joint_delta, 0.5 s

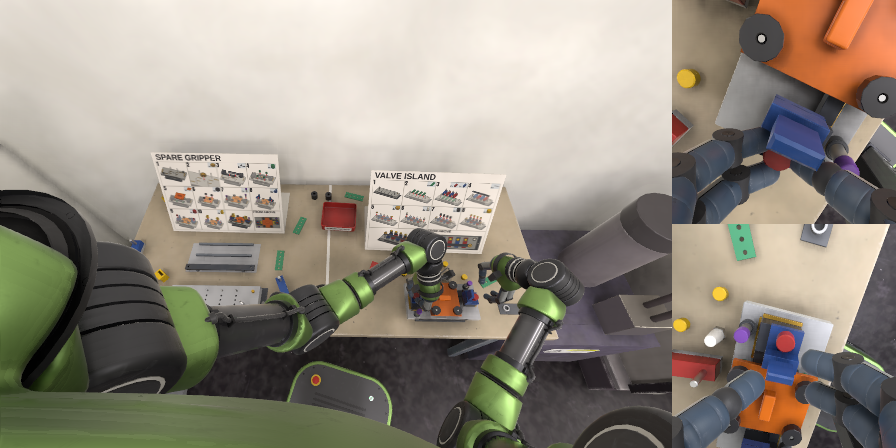R joints 21 -3 108 32 -81 126, 477 -313 175, 0 0 -100, -82 -57 0, 24, tips 0 -21 145, 12 19 146, -12 20 146. L joints -40 21 65 36 -96 75, 426 -141 100, 4 2 -100, -82 -57 -4, 7, tips 0 12 144, 12 -15 146, -12 -9 145. Torso joints 843. Base. Head 16 59. Camera 99 16 974, 49 14 -86, 28 -96 0

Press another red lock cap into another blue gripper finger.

R501501498501501499500t500500500i500500500m500500500 L501501502500498501511t500505501i500494501m500495501 B500500500
